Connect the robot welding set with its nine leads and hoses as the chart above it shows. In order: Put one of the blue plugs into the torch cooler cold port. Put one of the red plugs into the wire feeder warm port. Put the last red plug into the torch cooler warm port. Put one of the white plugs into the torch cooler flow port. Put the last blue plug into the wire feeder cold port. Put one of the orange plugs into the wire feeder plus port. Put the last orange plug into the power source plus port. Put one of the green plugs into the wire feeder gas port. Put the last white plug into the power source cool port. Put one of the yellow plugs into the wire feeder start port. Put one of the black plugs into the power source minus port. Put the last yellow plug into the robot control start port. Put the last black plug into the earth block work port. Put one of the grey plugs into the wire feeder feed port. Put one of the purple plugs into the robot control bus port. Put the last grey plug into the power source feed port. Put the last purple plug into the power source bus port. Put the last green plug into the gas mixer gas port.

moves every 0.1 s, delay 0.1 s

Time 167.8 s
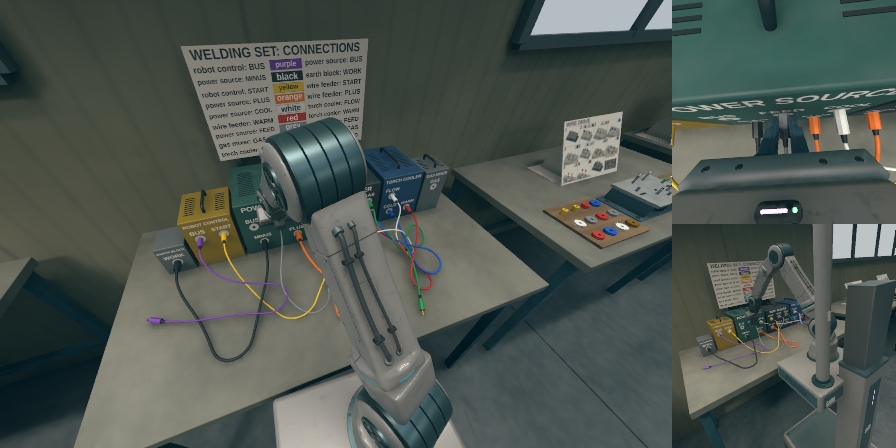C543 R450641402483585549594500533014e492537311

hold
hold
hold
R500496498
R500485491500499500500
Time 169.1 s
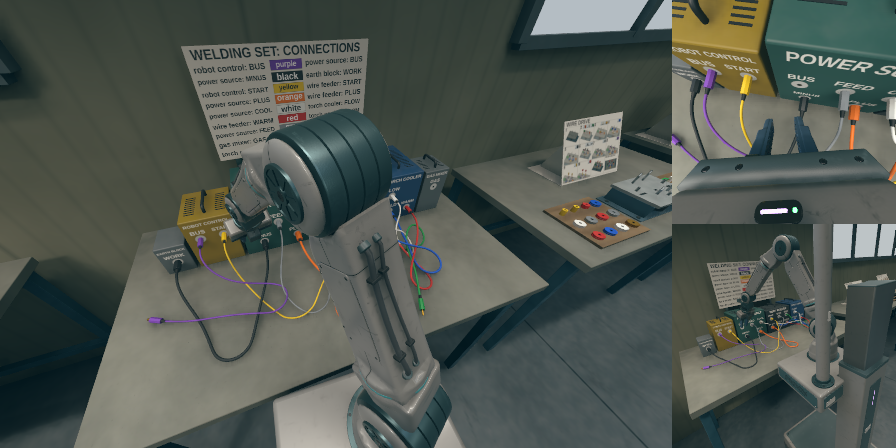C543 R431633378471587541581500559029e495531300

R456510464498483499500
R457510464499483499500
R457510464499483499500
R457510464499483499500
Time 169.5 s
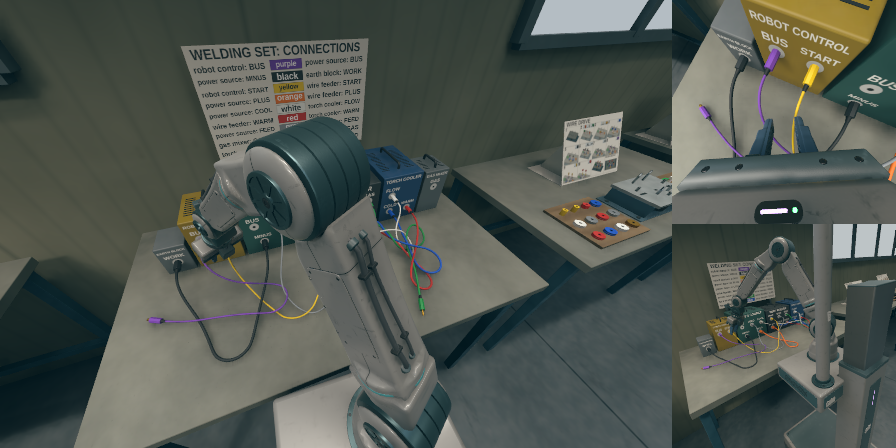C543 R413637363464588531564500577029e490533301

R457511465499483499500
R457512465499483499500
R457515466499483499500
R458519469499484499500
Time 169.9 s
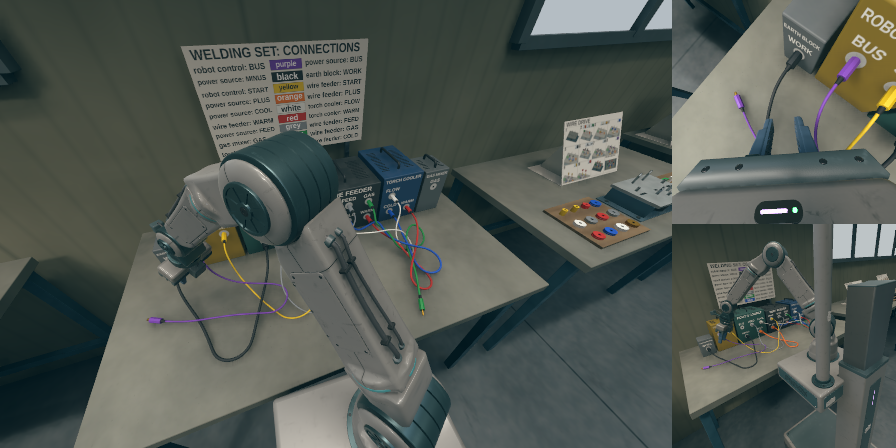C543 R395642349459589520544500590029e482538304

R459523472499485499500
R462526476499486499500
R468525481500487499500
R476519486500490500500
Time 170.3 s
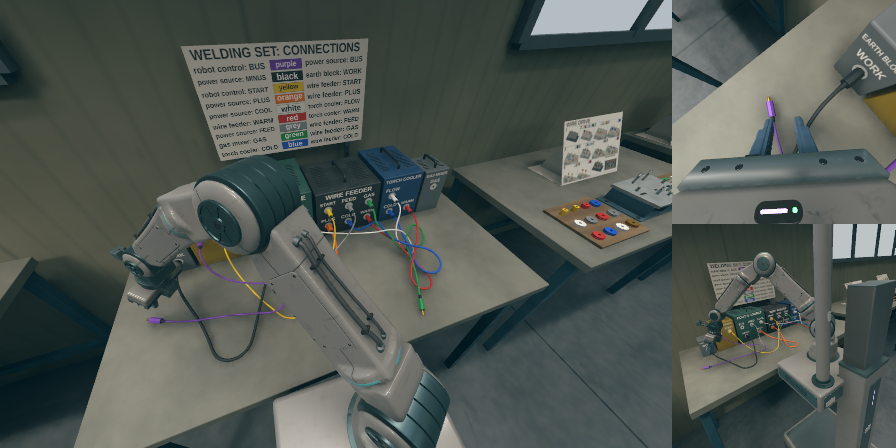C543 R378651337458590510523500597029e471547309

R485512491500494500500
R493505496
hold
hold
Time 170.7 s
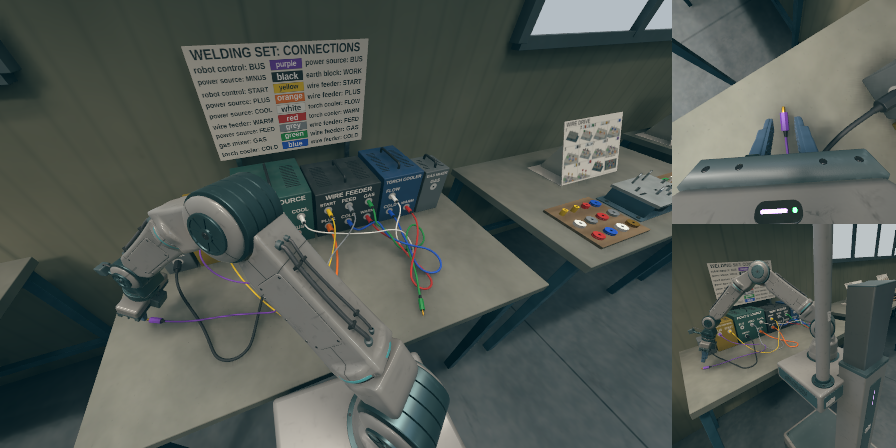C543 R370657333458591506513500599029e465553311

hold
hold
hold
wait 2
R500510500500499501500
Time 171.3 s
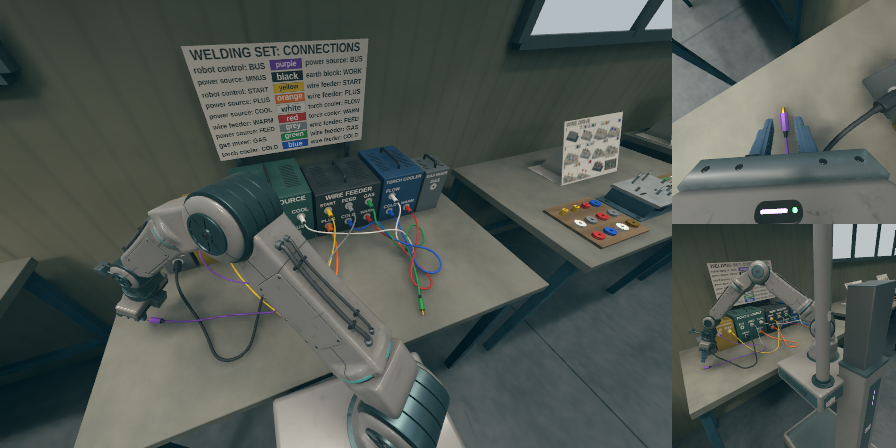C543 R370657333458591506513500599029e465553311

R500519500
R501524500
R500521500
R500519500
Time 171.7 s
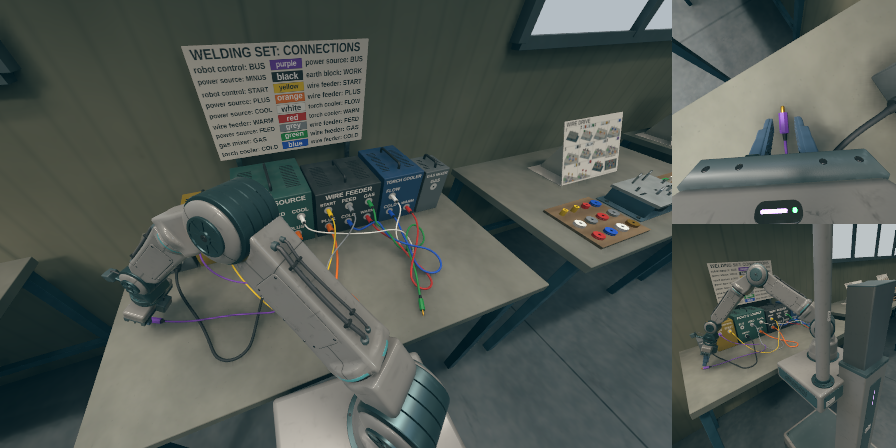C543 R370664333457590505512500599029e463556312

R500516500
R501510500
hold
hold
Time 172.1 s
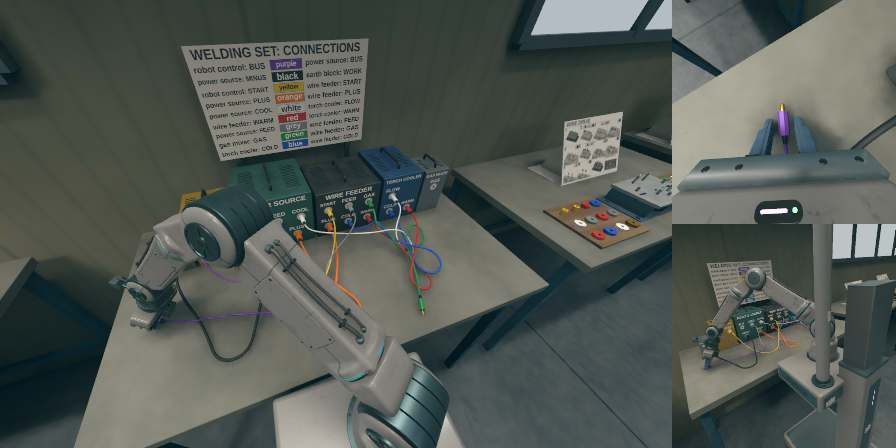C543 R370670333457590505512500599029e461559314

R500500500500500500471
R500500500
hold
hold
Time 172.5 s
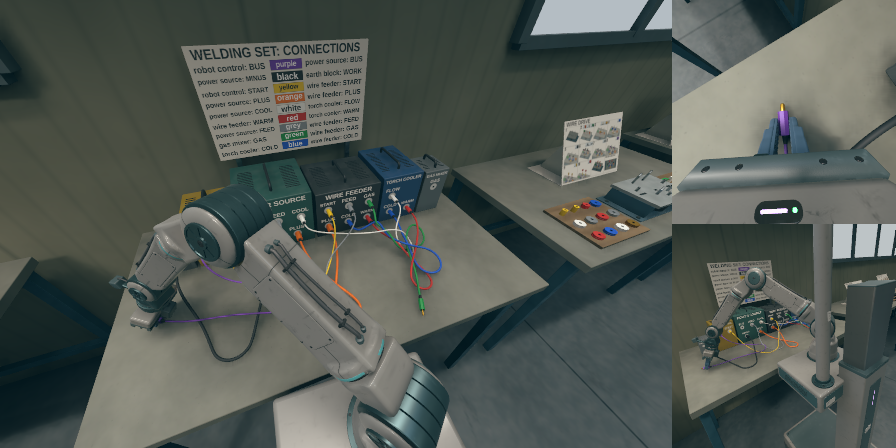C543 R370670333457590505512500599014e461559314

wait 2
R508490504500503500500
R517479508500507500500
R526467512500511501500
R531462513500514501500
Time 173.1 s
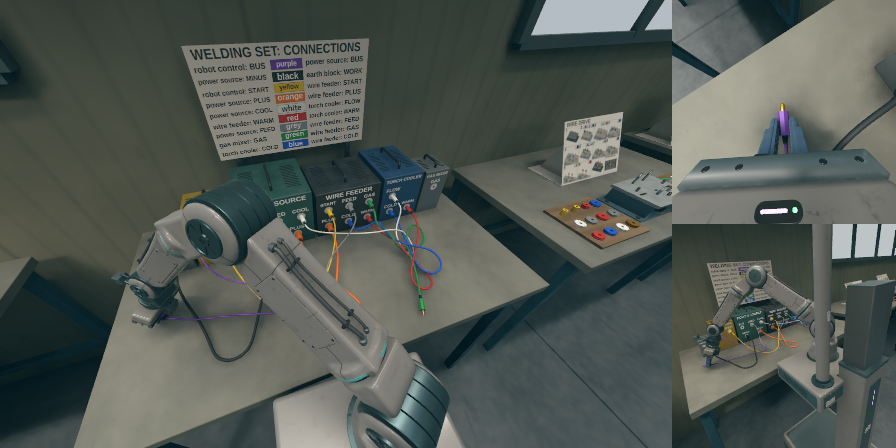C543 R374666334457590507517500599014e464555312

R534460515500515500500
R535460516500516500500
R536463519500517500500
R538467522501518500500
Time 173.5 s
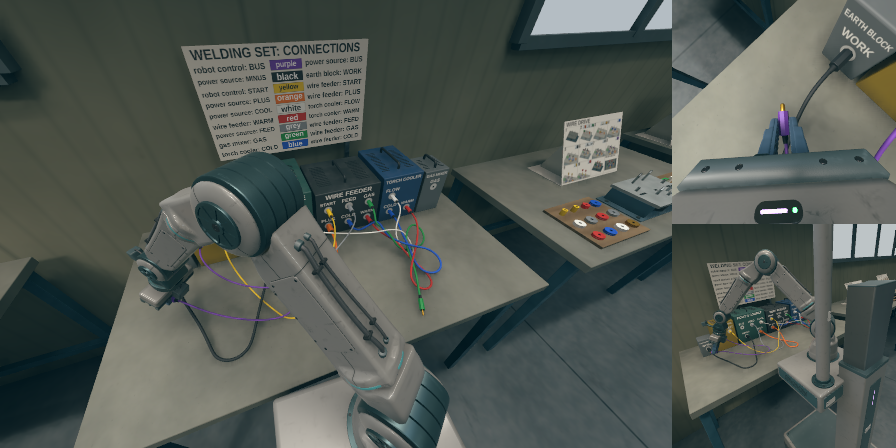C543 R387650340459590516537500593014e475542304

R539475525501518500500
R539482528501519501500
R539489530500519501500
R539492531500519500500
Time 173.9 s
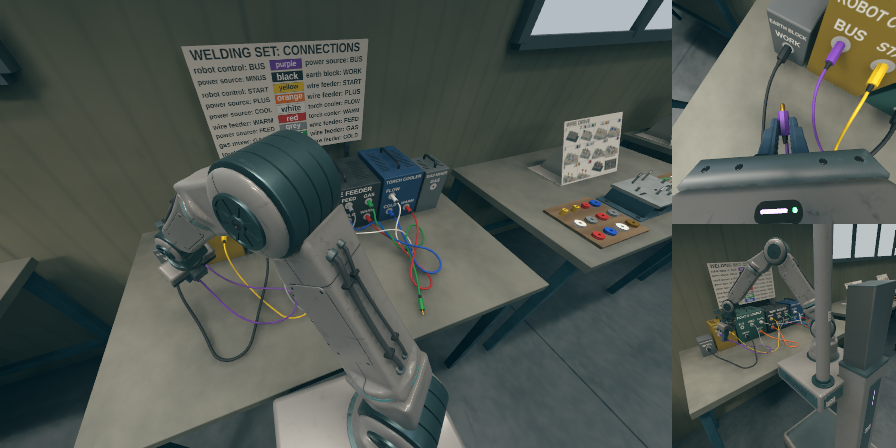C543 R405638352464589529563500578014e486533296

R539496533501519500500
R537499535501519500500
R536503538501519500500
R535505541501519500500
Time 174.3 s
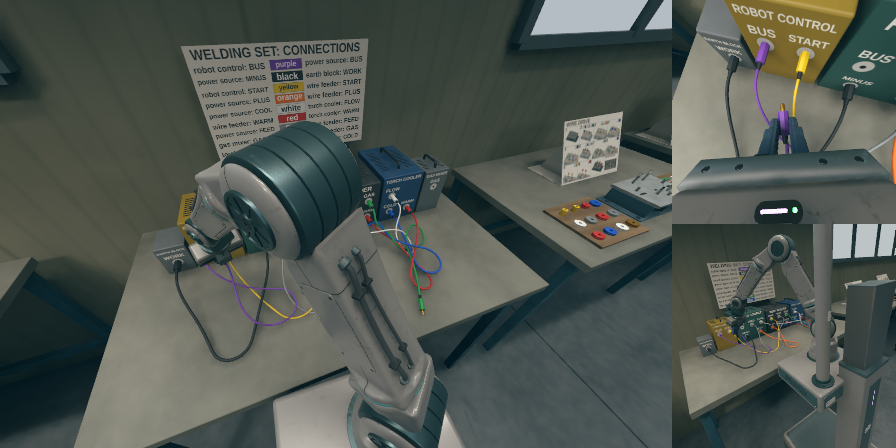C543 R419637364471588537579500561014e488532295

R532508542501518501500
R528509540501516500500
R518507532501511500500
R508504523501506500500
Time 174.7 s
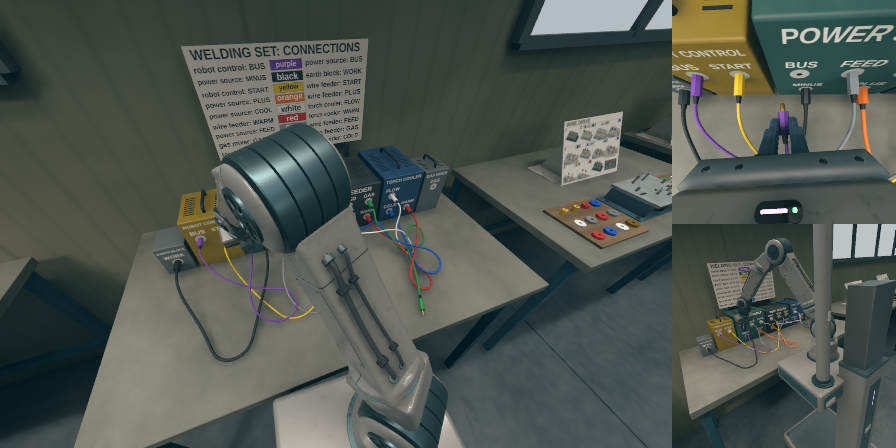C543 R432640381481588544592500538014e486534299

R503501512
R501500504500501500500
hold
hold
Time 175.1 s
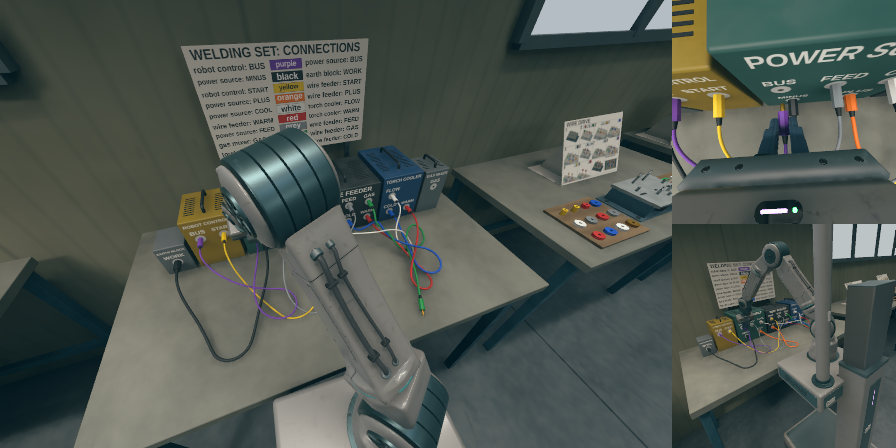C543 R435641387484588546594500533014e484536302

R500500500
hold
R499500504
R496500510
R495500514
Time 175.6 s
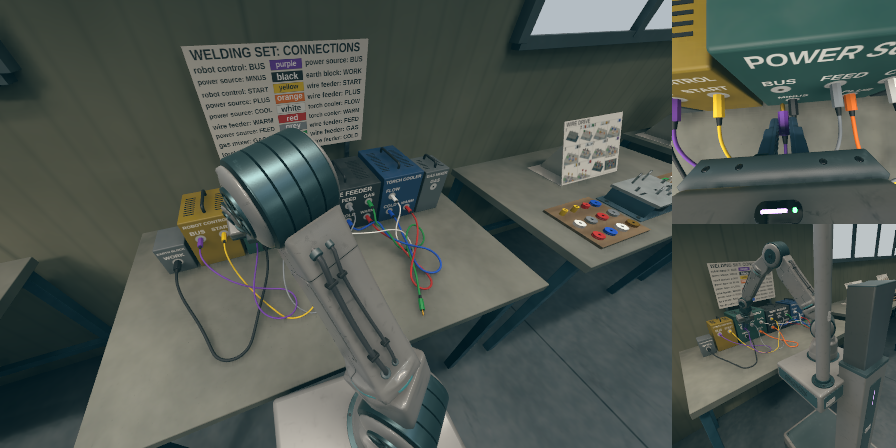C543 R434641388484588545594500533014e483537303

R495500514
R496500512
R496500511
R496500513
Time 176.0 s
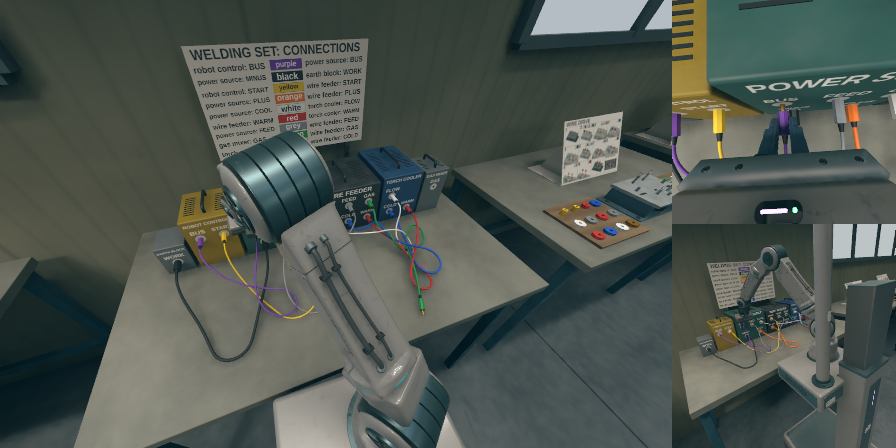C543 R432641393484588545594500533014e482539307

R495500514
R495499514
hold
R497499511
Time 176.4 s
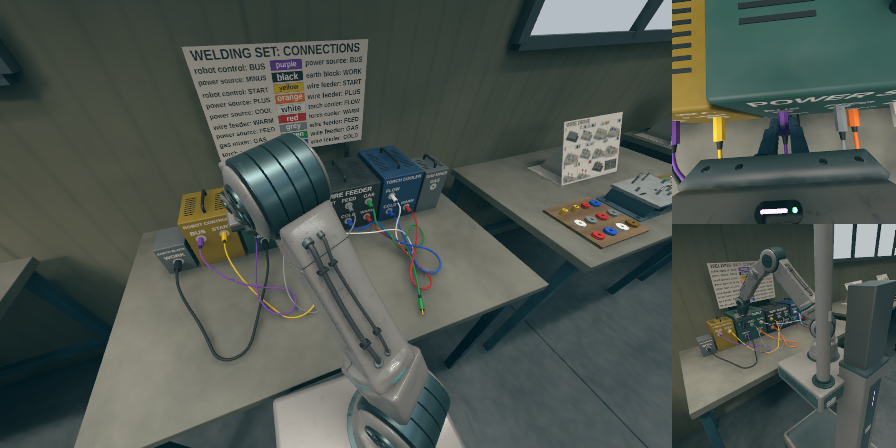C543 R431641396485589544594500533014e481540309

hold
hold
R499499505
R501499500
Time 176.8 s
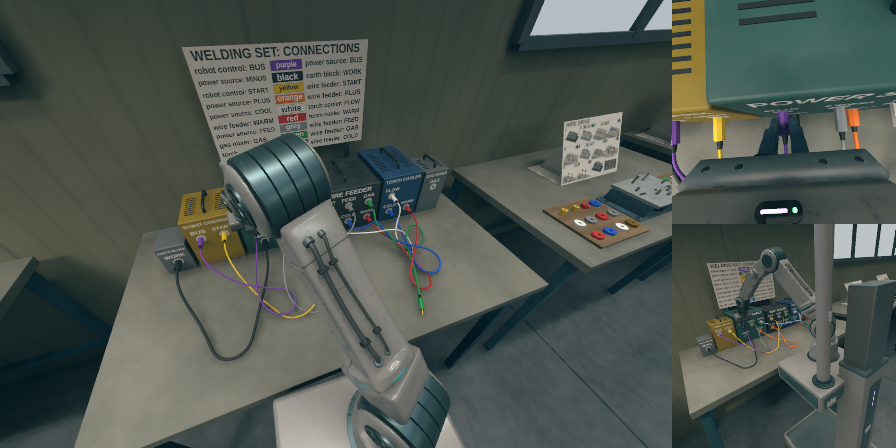C543 R431641396485589543594500533014e481540310

hold
R501499499
R501499500
hold
R501499500501500500515
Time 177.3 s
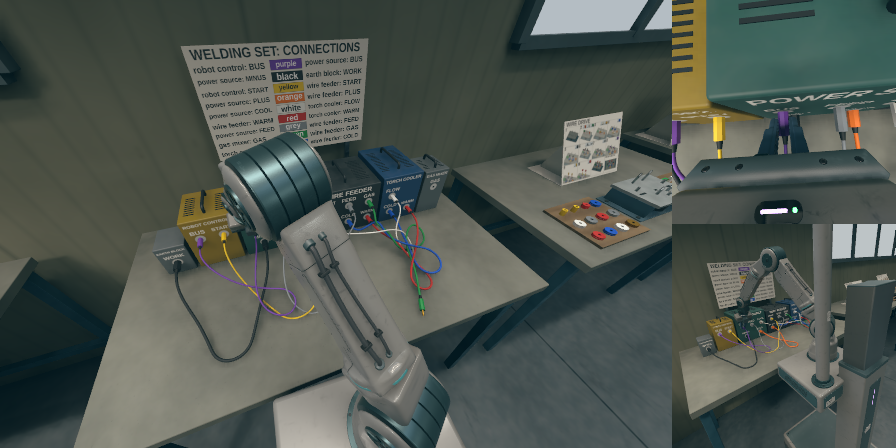C543 R432641395484588545594500533014e482540308

hold
hold
hold
R501499499
R505489494500499500500
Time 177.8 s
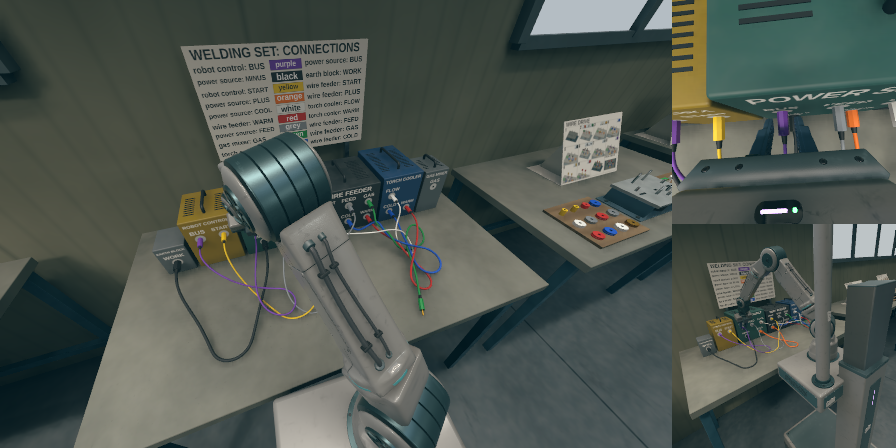C543 R432641395484587546594500533029e482539307

R510480489499496500500
R519482486499489500500
R527492487499483499500
R532500488499480499500
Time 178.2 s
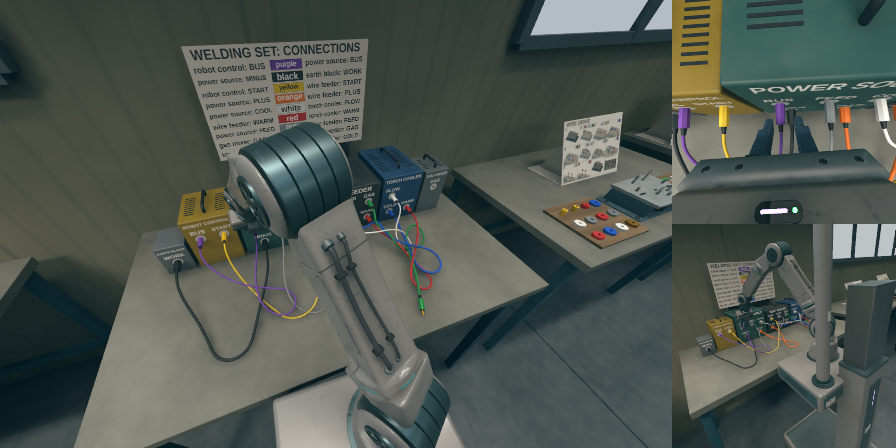C543 R436635391481588544592500540029e489535305

R532503487499480499500
R532505487499480499500
R531505488499479499500
R531506488499479499500
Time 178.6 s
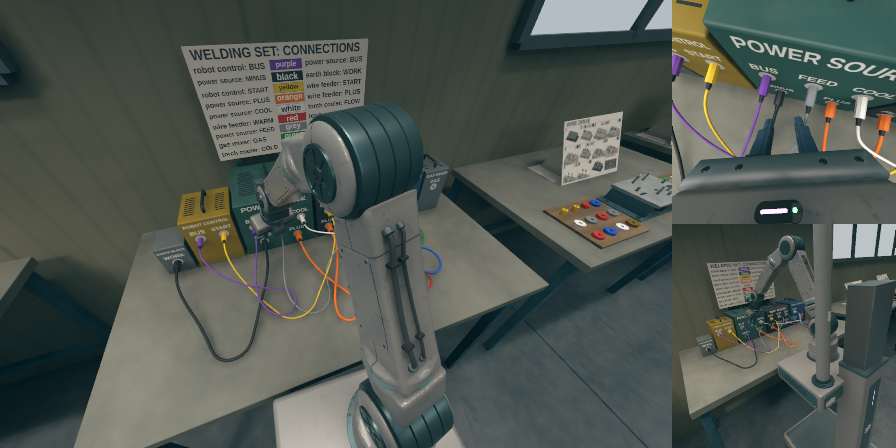C543 R449636385471589536577499564029e506530306

R532506488499479499500
R533506488499479499500
R533506488499479499500
R533507487499479499500
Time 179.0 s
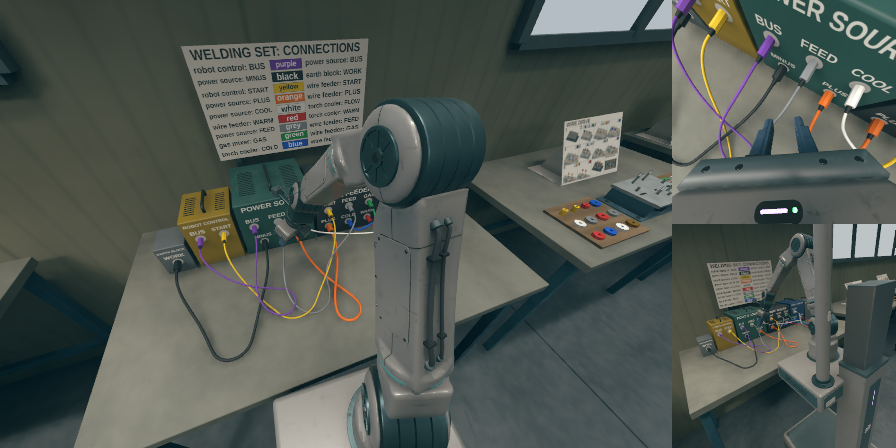C543 R462638380463589525555499584029e520529308

R533507488499479499500
R534507488499479499500
R534507488499479499500
R533506487500480498500
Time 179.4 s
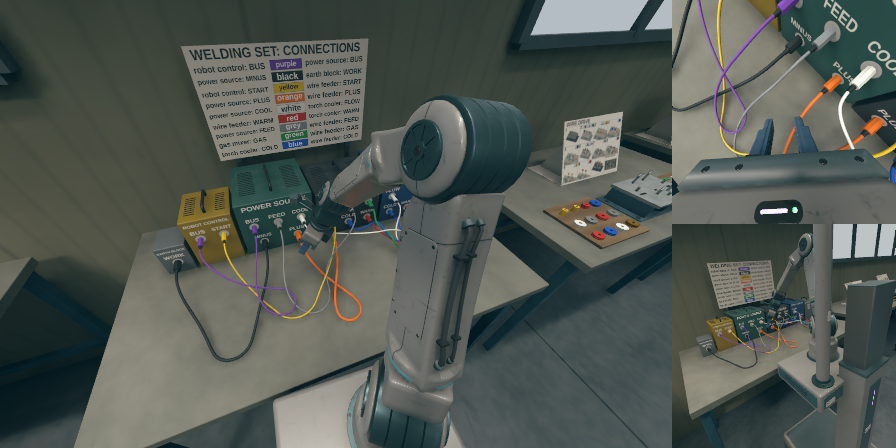C543 R477641374458590510524500597029e532530309

R533506487500480498500
R534507487500480499500
R534507487500479499500
R534507487500479498500
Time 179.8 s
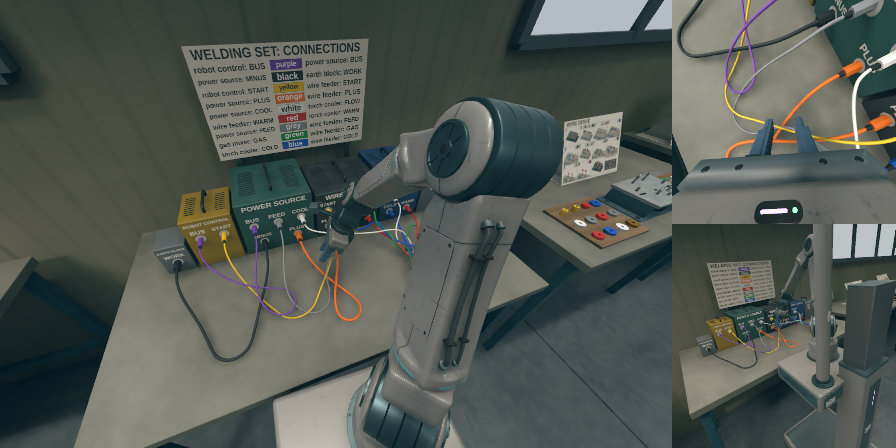C543 R490644370458591500499500600029e537531309

R534506488500479498500
R535506488500480498500
R535506488500480499500
R534506487500480499500
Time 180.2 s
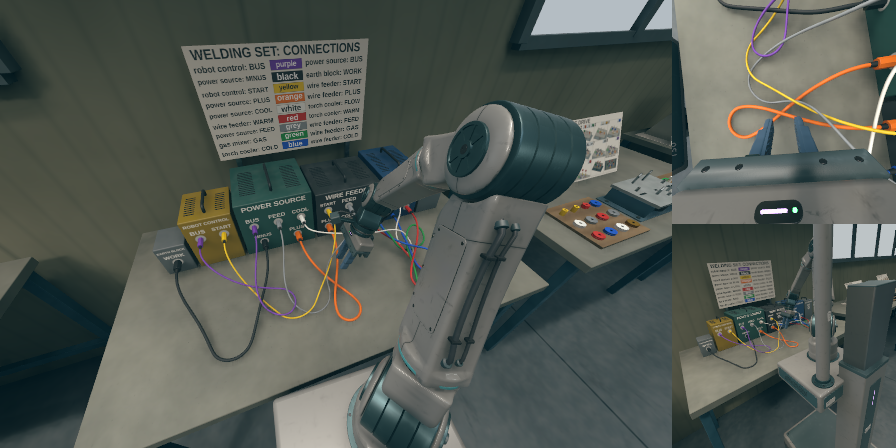C543 R504646364462592488469499595029e543532309

R534507488500480498500
R535507489500480498500
R535506489501479499500
R535506488501479499500
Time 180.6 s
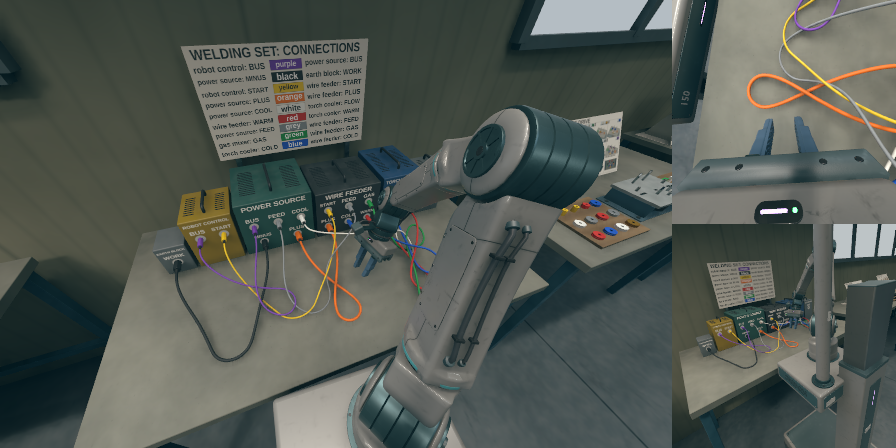C543 R518649359468592478443500582029e549533310

R535506488501480498500
R535506488500480498500
R535506489500480499500
R535506489501480499500
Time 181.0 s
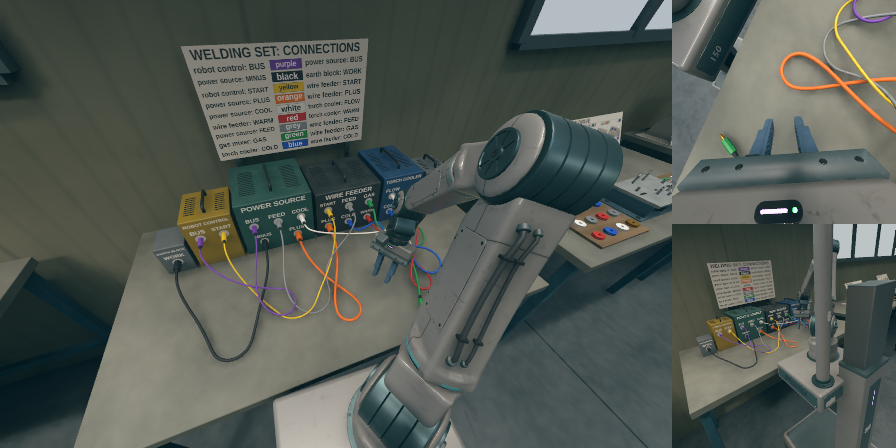C543 R532651354477593471421500562029e553535309

R535506489501480499500
R535506488501479499500
R535507489501479499500
R534507490501480499500e515504494
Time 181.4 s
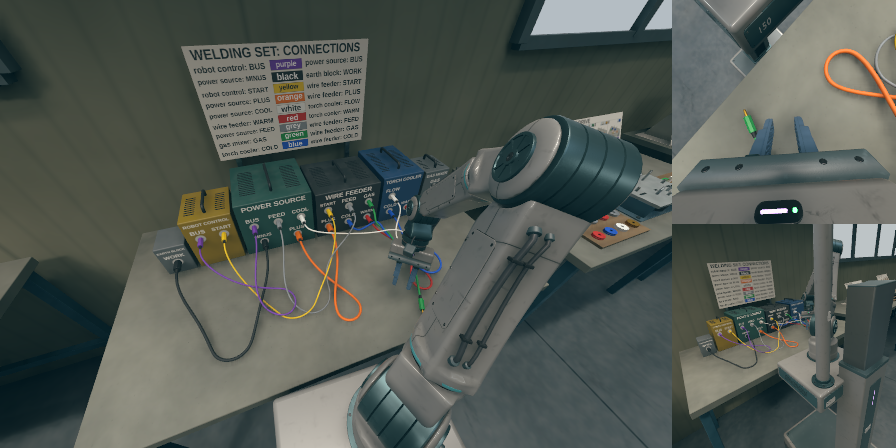C543 R547654349487593467407500536029e557536308

R532507491501482499500e521506492
R525505492501486500500e519506492
R517504495500490500500e513504494
R508502497e507503497
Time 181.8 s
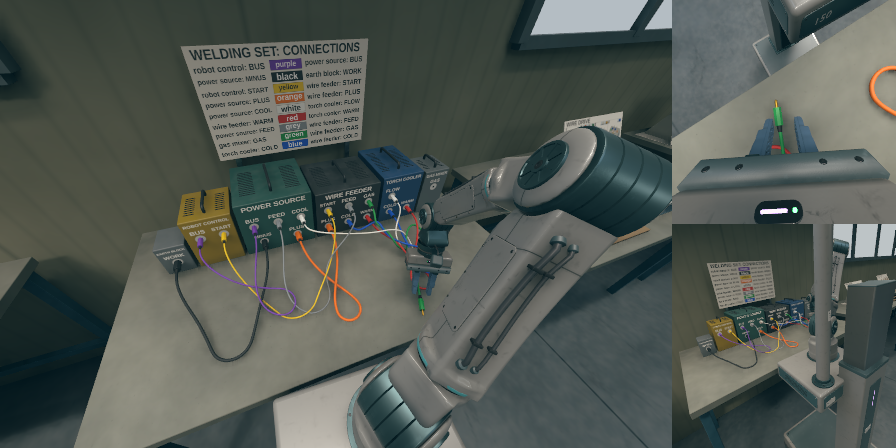C543 R560657345496594466401500511029e564538304

hold
R500500500500500500500
hold
R500502500
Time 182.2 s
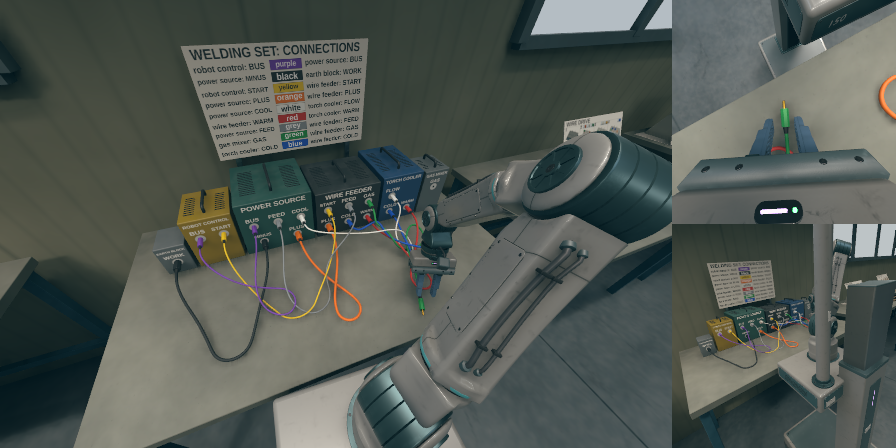C543 R562657345498594466400500507029e566538304

R500509498498500500500e510507505
R499517497497501500500e520515510
R499521498e524519510
R499521499499500500500e522519508
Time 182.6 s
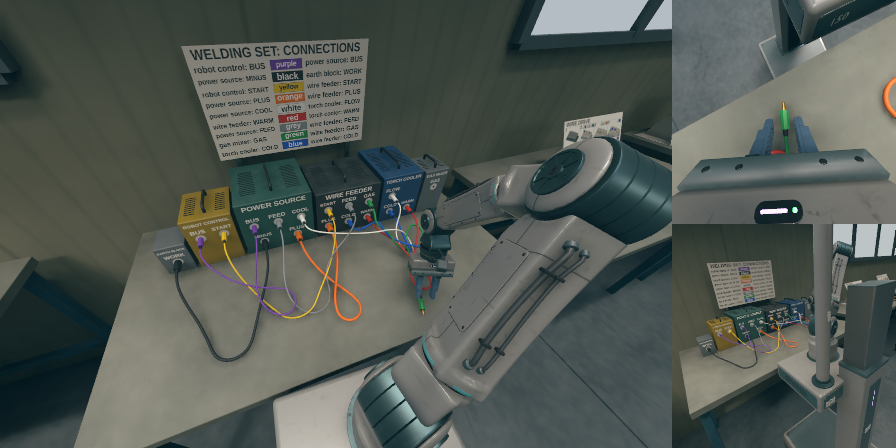C543 R562661344497593464400500507029e570541306

R500519499e516516508
R500516500
R500509500
hold
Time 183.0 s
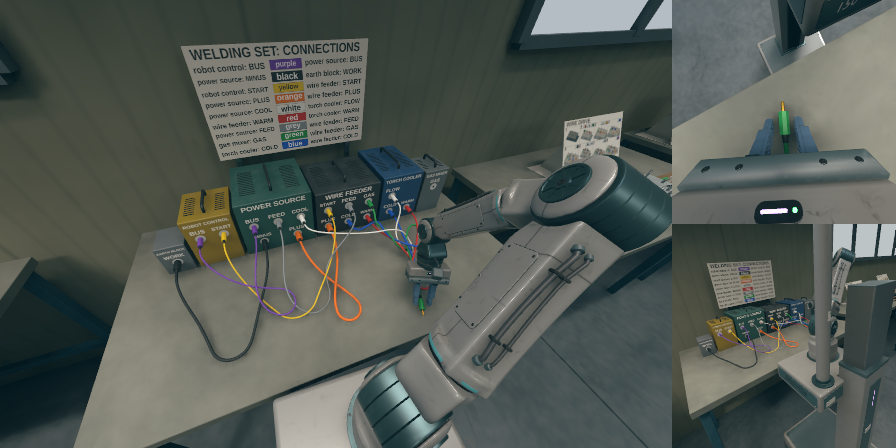C543 R562669344497593463400500507029e577548309

R500500500
R500500500500500500471
hold
hold
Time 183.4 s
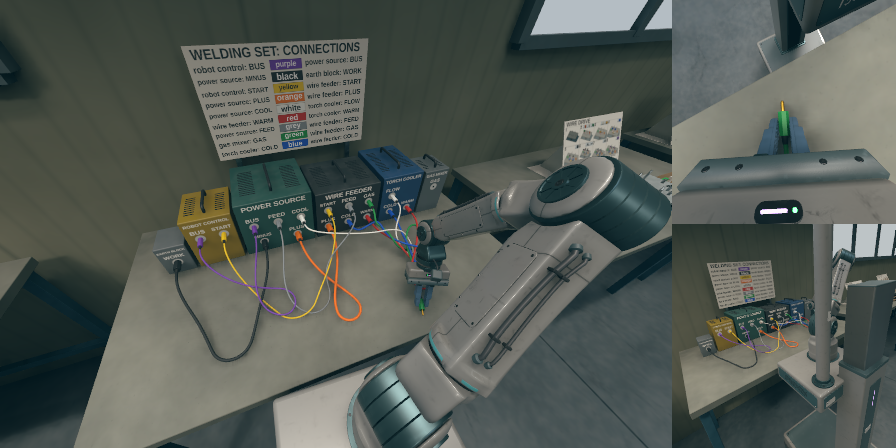C543 R562670344497593463400500507015e577548310

hold
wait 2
R505488504499504500500
R510474508498509500500
R514461512496514501500
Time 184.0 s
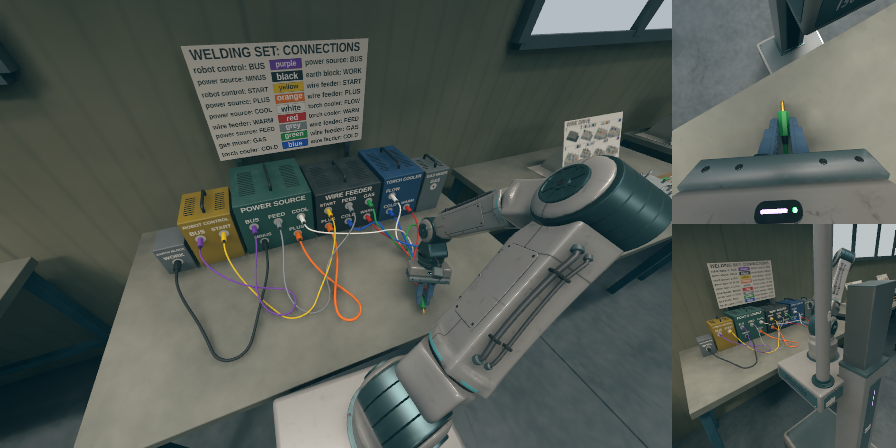C543 R564665345495592462401500513015e577547308

R517455515495517501500
R519455517495518502500
R519459518495518502500
R519467518495519502500
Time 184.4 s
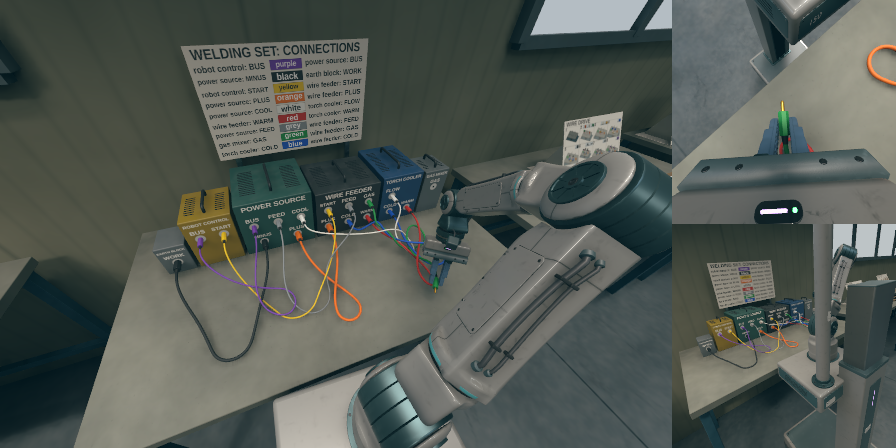C543 R571647352483589458407500537015e575544304

R520474518495519502500
R520480518495519503500
R520484518496519503500
R519488519496519503500
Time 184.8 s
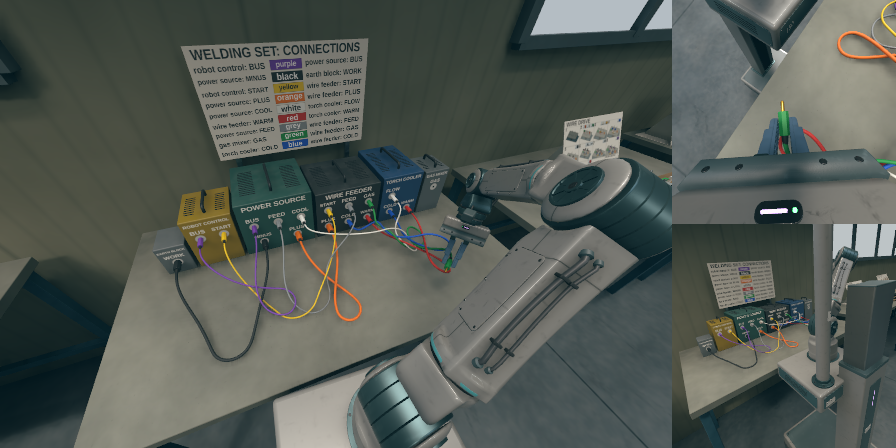C543 R578638358470586458418500558015e578547306

R519490519496519503500
R518493520497520503500
R517495521498520503500
R514496523499519503500
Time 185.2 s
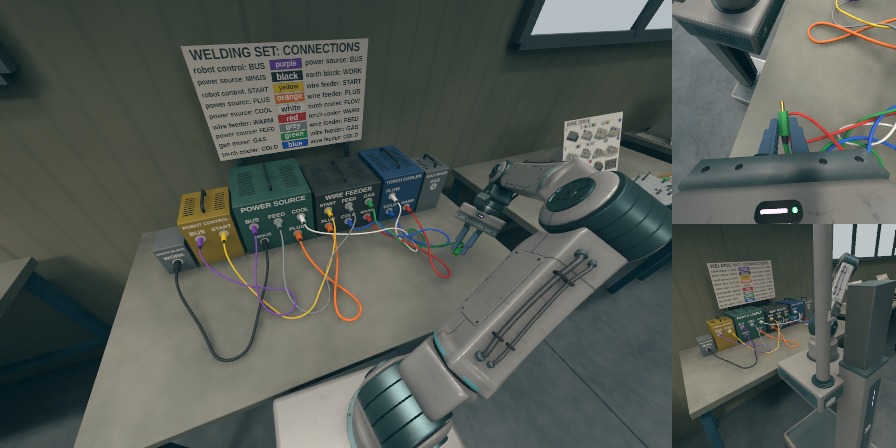C543 R586635366455582464438500578015e583553310

R512497524500519502500
R510498525501520502500
R509499525502520502500
R508500527502520501500
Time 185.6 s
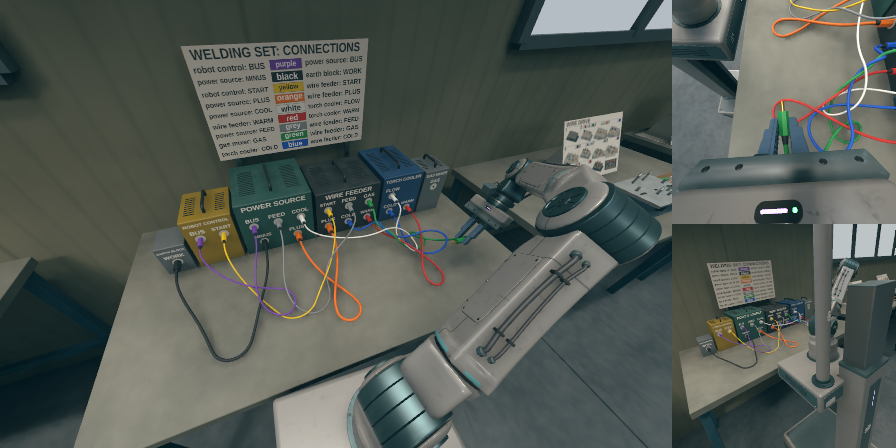C543 R591633376444580478462499592015e587559313

R507500527502519500500
R506500528502520500500
R505501528502520500500
R504503528502520499500
